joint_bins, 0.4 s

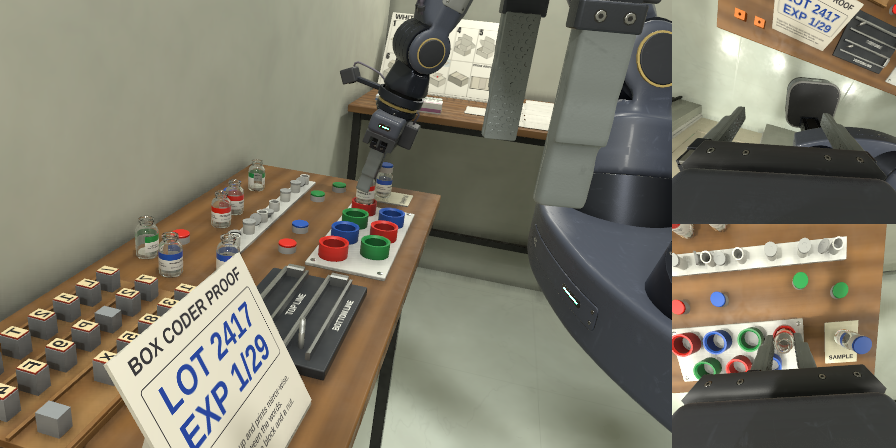R joints -10 28 -31 129 -38 7 33, 385 -299 61, 25 -6 -97, -23 -97 0, 28. L joints -19 -5 -19 113 -23 74 7, 329 292 282, 0 0 -100, 0 -100 0, 110. Torso joints 530. Camera 425 597 353, 0 -92 -38, -100 -4 9

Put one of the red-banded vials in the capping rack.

127 140 123 128 128 116 130 57 128 128 128 128 128 128 128 255 128
